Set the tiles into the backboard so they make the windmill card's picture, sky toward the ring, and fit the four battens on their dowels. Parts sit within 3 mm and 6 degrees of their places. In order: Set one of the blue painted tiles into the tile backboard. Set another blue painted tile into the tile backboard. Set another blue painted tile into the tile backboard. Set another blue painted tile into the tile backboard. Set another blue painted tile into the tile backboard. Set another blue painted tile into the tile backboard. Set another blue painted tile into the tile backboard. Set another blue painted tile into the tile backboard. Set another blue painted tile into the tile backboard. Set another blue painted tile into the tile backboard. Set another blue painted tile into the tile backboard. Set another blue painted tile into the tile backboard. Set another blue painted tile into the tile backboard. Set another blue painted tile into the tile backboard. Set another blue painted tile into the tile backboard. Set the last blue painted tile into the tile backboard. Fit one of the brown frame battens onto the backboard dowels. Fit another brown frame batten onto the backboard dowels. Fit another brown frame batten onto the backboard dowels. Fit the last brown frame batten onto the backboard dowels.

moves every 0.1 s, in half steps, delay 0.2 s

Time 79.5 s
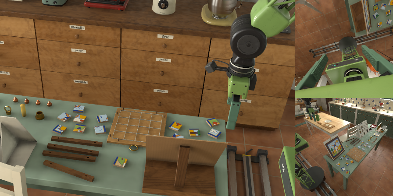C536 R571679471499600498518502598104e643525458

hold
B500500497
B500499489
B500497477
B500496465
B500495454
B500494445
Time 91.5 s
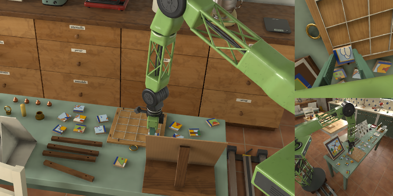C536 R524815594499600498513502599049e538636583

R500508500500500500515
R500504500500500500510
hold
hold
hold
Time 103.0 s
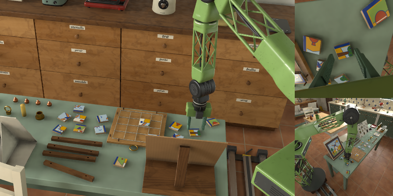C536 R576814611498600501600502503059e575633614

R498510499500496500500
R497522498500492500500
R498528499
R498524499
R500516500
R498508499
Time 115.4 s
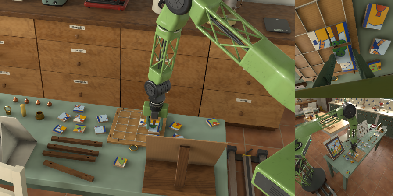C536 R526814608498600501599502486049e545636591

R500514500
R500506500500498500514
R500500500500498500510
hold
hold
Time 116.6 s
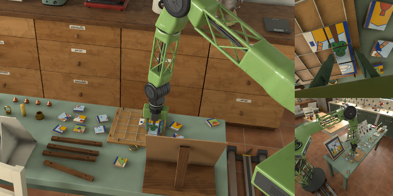C536 R527815608498600501599502487059e545638591

R545480511500464500500
R570488518500444500500
R577496522500438500500
R572500522500440500500
R569500522500444500500
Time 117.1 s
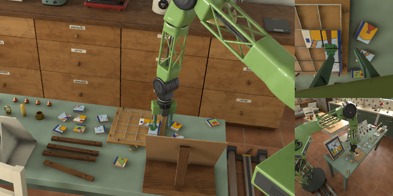C536 R540811611497600500597503524059e554632597

R574500523500442500500
R582500526500436500500
R585500528500432500500
R576500527500438500500
R559500520498452499500
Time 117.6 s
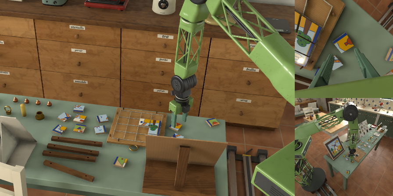C536 R561811618497600499568502574059e568631608

R547502517498462499500
R545502516500464500500
R545500516500464500500
R547500517501462498500
R553502518503456499500
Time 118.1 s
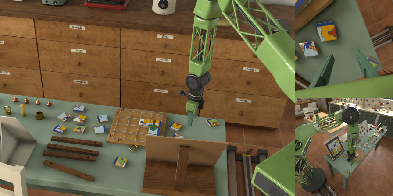C536 R575811622498600497534503594059e580631616

R560502521503450499500
R563500521503450499500
R567504523501446498500
R573508527501440498500
R570510525501444498500
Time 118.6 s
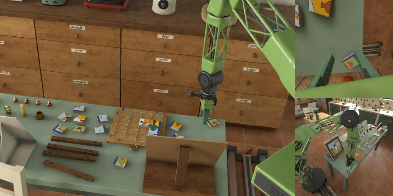C536 R592812627499600497489503599059e594632623

R547508517501462498500
R522504507501480498500
R506504502
hold
hold
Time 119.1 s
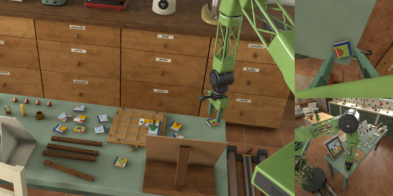C536 R603814631500600497459503591059e604634628

hold
R498510499
R499520497500502500500
R499526497
R499524497500502500500
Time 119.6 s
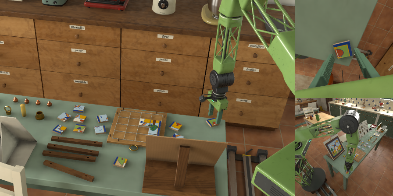C536 R602816631500600497460503592059e603636629

R500516500
R500508500
hold
hold
R499500502500500500486
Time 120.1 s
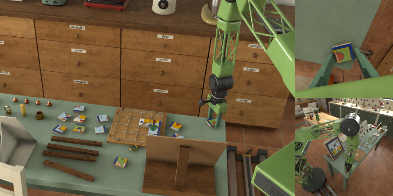C536 R603820631500600497461503592059e603640630

hold
hold
hold
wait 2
R500498500500500500494
R500488500
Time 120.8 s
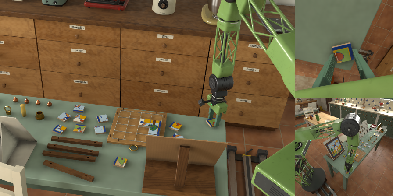C536 R602820631500600497461503592049e603640630

R500476500
R500464500
R501460498
R501468498
R500478500
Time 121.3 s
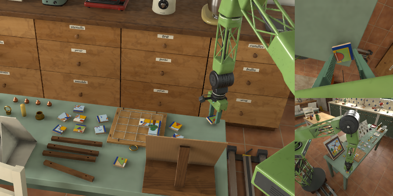C536 R602813631500600497461503592049e604633628

hold
hold
hold
R490500501
R477500502500504500500
R447498503500508500500
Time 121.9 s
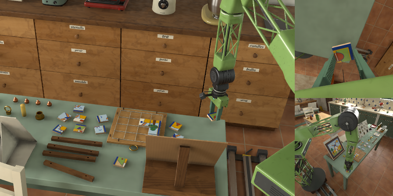C536 R602810631500600497461503592049e603630626

R418498503500512500500
R399498507500512500500
R392500510502514501500
R384500511502516501500
R374500509500518500500
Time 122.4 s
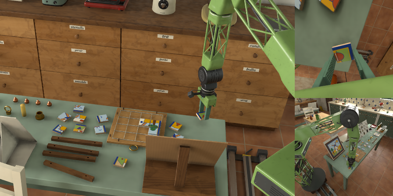C536 R583810632500600497469503595049e587631619

R367500508500518500500
R368502510500518500500
R368500510502518501500
R369500509502518501500
R370498507502518501500
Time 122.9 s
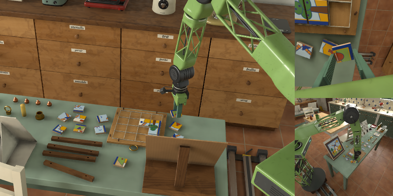C536 R549810635500600497486503599049e565635608

R372498508500518500500
R371498510499518502500
R370500511501518503500
R379506513502516501500
R394510511502514501500
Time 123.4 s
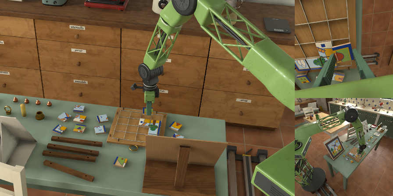C536 R513810637499600497503503600049e548644597

R424510509502510501500
R456508504501506503500
R482506502499504502500
hold
R500502500
